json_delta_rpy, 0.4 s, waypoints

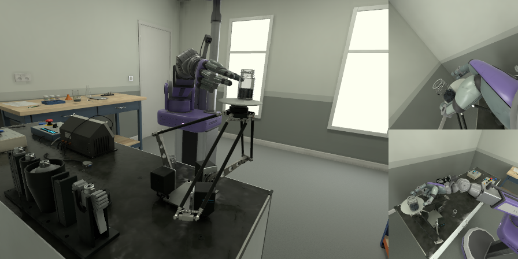R 586 555 383, -8 95 -29, 100 9 0, 74, tips 15 3 122, 24 92 122, 6 92 123, -9 31 78, -18 32 70. Camera 1115 765 400, -82 -50 -27, -53 85 4

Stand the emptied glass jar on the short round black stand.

{"arm": {"position": {"x": -1.5, "y": 29.4, "z": -9.0}, "grip": 0.80, "thumb": {"thumb_x": -0.3, "thumb_y": 0.0, "thumb_z": -0.5}, "index": {"index_x": 0.6, "index_y": -0.5, "index_z": -0.1}, "middle": {"middle_x": -0.2, "middle_y": 0.4, "middle_z": -0.5}, "ring": {"ring_x": 0.0, "ring_y": -0.1, "ring_z": -0.4}, "little": {"little_x": 0.4, "little_y": 0.2, "little_z": 0.5}}}
